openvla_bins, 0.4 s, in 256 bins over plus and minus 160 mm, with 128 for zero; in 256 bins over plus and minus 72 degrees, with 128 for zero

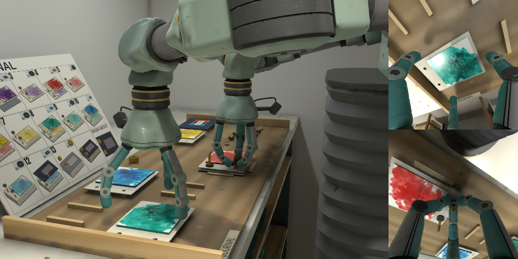R 93 69 938, 0 97 23, -31 22 -93, 14, tips 0 -14 146, 12 7 146, -14 8 146. L -69 110 688, -1 98 22, 31 -20 93, 130, tips 0 73 147, 63 -36 147, -63 -36 147. Base. Camera 325, 0 -97 -23

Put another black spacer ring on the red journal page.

128 129 129 128 128 128 0 128 126 128 130 129 129 126 129 129 128 128 128 128 128 128 233 128 128 128 128 128 128 128 128 128 128 128 128
